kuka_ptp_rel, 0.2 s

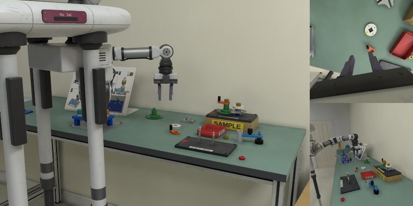R joints -62 105 83 105 74 93 90, 714 61 166, 0 0 -100, 71 -70 0, 41. Torso joints 639. Base. Camera -543 -990 500, 73 65 -21, 67 -75 1

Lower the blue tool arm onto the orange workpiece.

PTP_REL {A1 5.73, A2 0.53, A3 1.21, A4 -1.84, A5 -0.43, A6 -0.95, A7 -7.70}
